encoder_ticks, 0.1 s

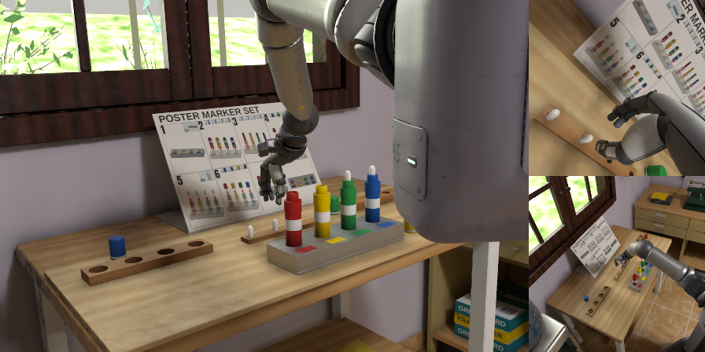R joints 129 51 -63 84 107 -28 -98, 211 -682 92, 0 0 -100, 46 -89 0, 28, tips 13 19 104, 20 60 106, 6 60 105, -9 34 55. Torso joints 834. Base. Camera 231 371 365, 0 -98 -21, -100 1 -4
3521,2634,1334,3001,3266,1731,929,28,13,19,104,20,60,106,6,60,105,-9,34,55,834,0,0,2048

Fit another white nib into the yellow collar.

3489,2673,1386,2975,3313,1749,870,29,13,19,104,20,60,106,6,60,105,-9,34,55,834,0,0,2048
